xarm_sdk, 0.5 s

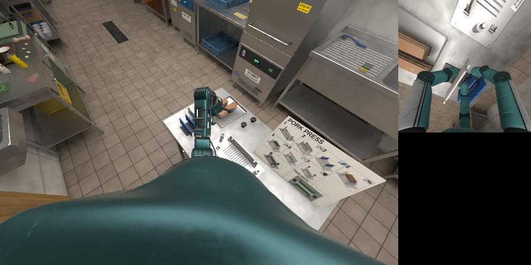R 548 16 162, -1 0 -100, -73 68 1, 32, tips 0 -24 152, 21 12 152, -20 12 152. Base. Camera 94 11 810, 47 8 -88, 17 -99 0
arm.set_servo_cartesian([547.7, 16.0, 161.8, 179.5, -0.3, -133.1])
arm.set_gripper_position(182)
arm.move_thumb(0.0, -24.3, 152.5)
arm.move_index(21.1, 12.2, 152.0)
arm.move_middle(-20.5, 11.8, 152.1)
base.move(0.0, 0.0, 0.0)

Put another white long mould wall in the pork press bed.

arm.set_servo_cartesian([594.1, 95.2, 160.4, 179.6, 0.0, -133.1])
arm.set_gripper_position(183)
arm.move_thumb(0.0, -24.8, 151.9)
arm.move_index(21.4, 11.8, 152.0)
arm.move_middle(-20.6, 12.0, 152.1)
base.move(0.2, 0.0, 0.0)
